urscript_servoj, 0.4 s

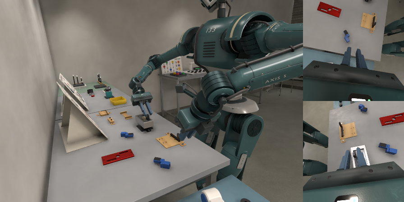R joints 59 50 -87 100 -64 48 -75, 393 -86 91, -14 74 -65, 98 19 0, 20. L joints 58 88 -77 111 117 -56 110, 369 323 155, 10 -57 -82, -98 -20 1, 16. Torso joints 474. Base. Camera 584 782 421, -23 -93 -28, -96 26 -7
servoj([1.0324, 0.8802, -1.5163, 1.7402, -1.1099, 0.8401, -1.3099]) # right
rq_move(209) # right
servoj([1.0193, 1.5378, -1.3514, 1.9325, 2.0429, -0.9846, 1.9131]) # left
rq_move(218) # left
set_torso([0.474])
set_base([0.000, 0.000, 0.0000])

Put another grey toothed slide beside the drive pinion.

servoj([1.1408, 0.8458, -1.5932, 1.8686, -1.2242, 0.7791, -1.0766]) # right
rq_move(208) # right
servoj([1.0193, 1.5374, -1.3515, 1.9315, 2.0426, -0.9852, 1.9130]) # left
